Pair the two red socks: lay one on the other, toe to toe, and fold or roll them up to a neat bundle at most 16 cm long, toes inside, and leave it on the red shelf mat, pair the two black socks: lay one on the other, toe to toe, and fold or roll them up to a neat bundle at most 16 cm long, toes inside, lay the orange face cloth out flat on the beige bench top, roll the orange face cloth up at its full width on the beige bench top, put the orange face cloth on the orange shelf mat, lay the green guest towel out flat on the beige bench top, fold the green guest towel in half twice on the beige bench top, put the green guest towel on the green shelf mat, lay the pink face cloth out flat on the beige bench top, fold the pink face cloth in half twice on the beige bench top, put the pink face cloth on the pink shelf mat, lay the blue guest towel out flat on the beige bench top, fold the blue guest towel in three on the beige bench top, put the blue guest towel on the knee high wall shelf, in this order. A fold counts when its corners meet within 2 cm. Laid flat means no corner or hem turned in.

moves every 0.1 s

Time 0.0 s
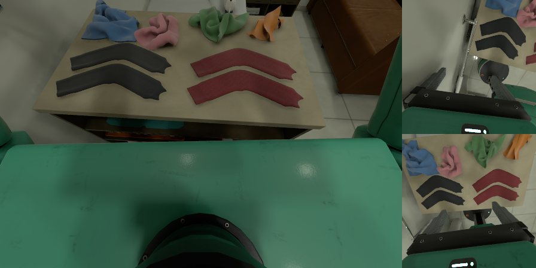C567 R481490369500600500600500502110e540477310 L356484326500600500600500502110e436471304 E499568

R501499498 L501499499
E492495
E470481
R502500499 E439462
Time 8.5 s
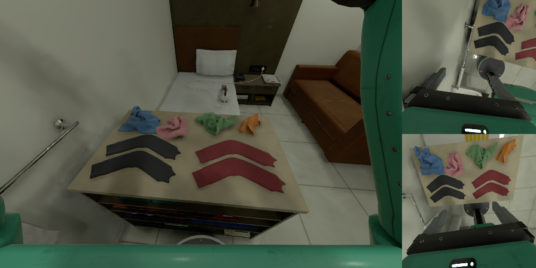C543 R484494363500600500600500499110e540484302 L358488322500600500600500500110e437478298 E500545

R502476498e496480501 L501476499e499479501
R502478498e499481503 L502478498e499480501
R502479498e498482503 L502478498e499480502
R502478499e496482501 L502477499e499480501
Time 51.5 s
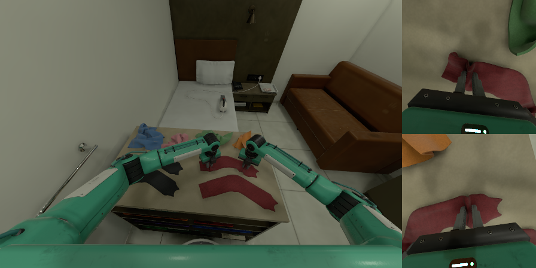C543 R564676359500600500586500450015e619619285 L509676362500600500591500542015e427612319 E500545

R502501497500500500508 L495501498500500500508
R503501497 L495501497
R503500497500500500508 L495501497500500500508
R503500497 L495501497
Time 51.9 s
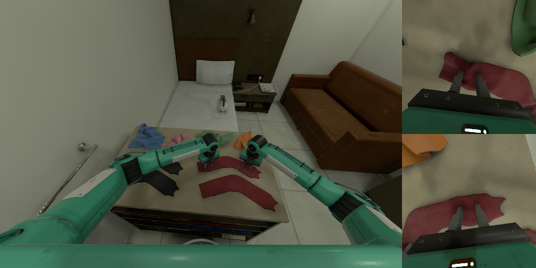C543 R565676358500600500586500450031e621618284 L508676361500600500591500541030e426612318 E500545

R503501497500500500508 L495501497500500500508
R503501497 L495501497
R503500497500500499508 L495501497500500500508
R504500497 L495501497
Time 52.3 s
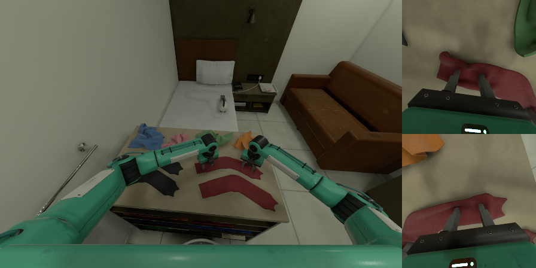C543 R567676358500600500587500450046e622618283 L506676360500600500591500541046e424613318 E500545

R503499497 L495500497e496498501
R502491498 L496492498e496495503
R501482499 L498482499e497493504
R499476500 L499476499e498492505
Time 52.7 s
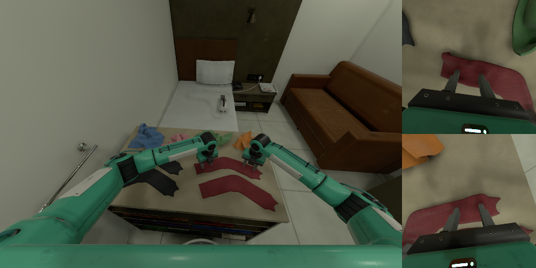C543 R568671357500600500587500450046e623617282 L505671360500600500591500541046e422611319 E500545

R499476499 L499478499e498492505
R499485499 L499487499
L499495499
R499499499
hold
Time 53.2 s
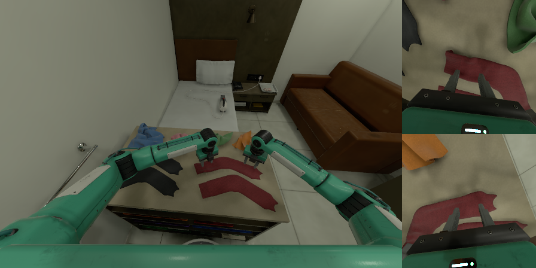C543 R567666357500600500586500450046e624615283 L505667360500600500591500541046e421609320 E500545

R500497497 L499497497
R505489485 L496489489500501500500
R511480472 L493479480500503500500
R514475466 L492474474501504500500
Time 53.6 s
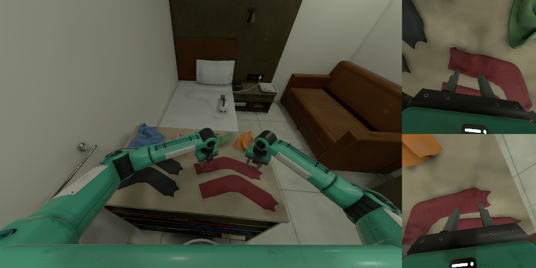C543 R569663353500600500587500450046e629613279 L504664357500600500591500540046e418608319 E500545

R515475465 L492474473500504500500
R514478466 L493478474500503500500
R513482467499501500496e522480478 L493482475500503500497
R512487467e521480478 L494487475499504500500
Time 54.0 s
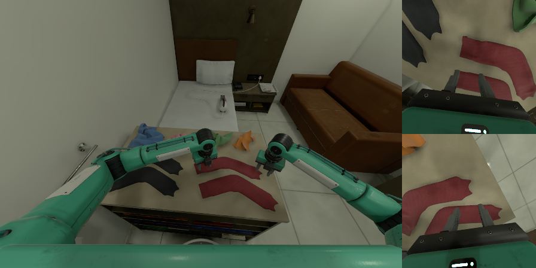C543 R576653337500600500586500449042e639605269 L501653345500600501594500535043e412607319 E500545

R511492466500502500497 L495492475499504500497
R511497466500502500500 L496497475500503500500
R511500467500502500497 L497500476500503500496e495502497
R511501467500502500500 L497501476500503500500e495502497
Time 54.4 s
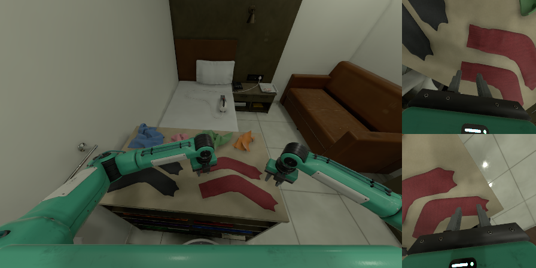C543 R581652323500600501585500447036e648597258 L500651335500600501596500530036e409608318 E500545

R510501469500502500500 L497501478500502500500
R506500481 L498501486
R501500493 L499500495499501500500
R499500499499500500500
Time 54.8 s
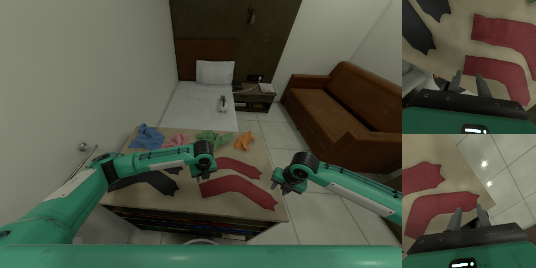C543 R584652315500600501584500446036e652590251 L499652329500600500596500527036e408610317 E500545

R499499500 L499499500
hold
hold
hold
